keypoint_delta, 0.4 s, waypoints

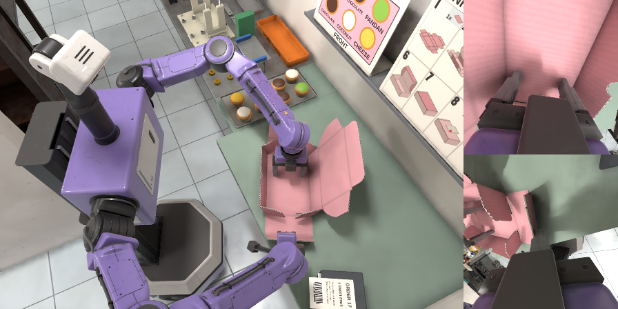R 85 977 284, 8 88 47, -4 48 -88, 0. L 115 1002 532, 0 100 -5, -100 0 8, 80. Base. Camera 1018, -7 85 52, 100 8 0

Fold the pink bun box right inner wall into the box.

R510480525498512483497511473 L500505500500499499500500499
